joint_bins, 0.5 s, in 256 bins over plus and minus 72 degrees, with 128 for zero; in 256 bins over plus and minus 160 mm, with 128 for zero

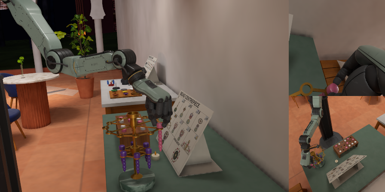R joints 44 34 65 -2 -61 2, 615 -496 266, 2 -2 -100, 70 -72 3, 8, tips 20 37 148, 21 75 149, 8 53 78, -13 50 69. Torso joints 819. Camera 400 -1418 594, 17 96 -23, 98 -19 -5

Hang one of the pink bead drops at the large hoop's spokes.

128 128 128 128 128 128 27 128 124 129 128 133 129 128 128 128 128 128 128 128
